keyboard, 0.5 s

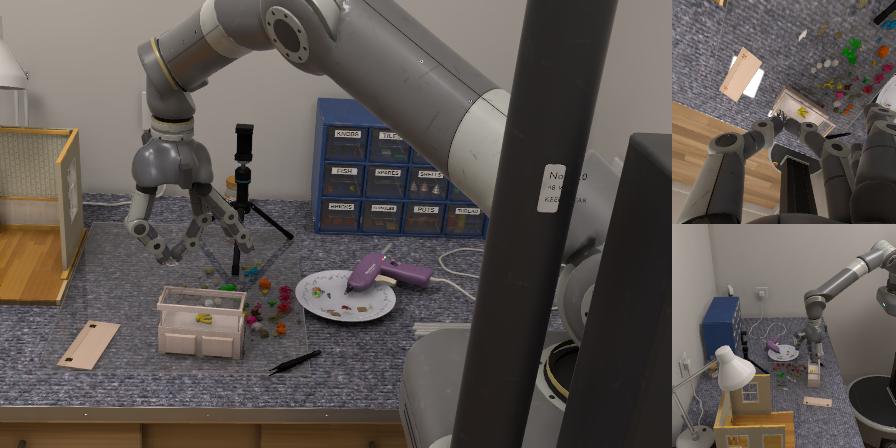R -200 597 1140, -1 100 -2, 88 2 48, 0, tips 0 -13 175, 30 109 169, 0 11 178, -30 109 168. Camera 767, 3 43 90, 100 -8 0

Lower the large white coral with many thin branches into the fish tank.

> d34 f4 s3 e18
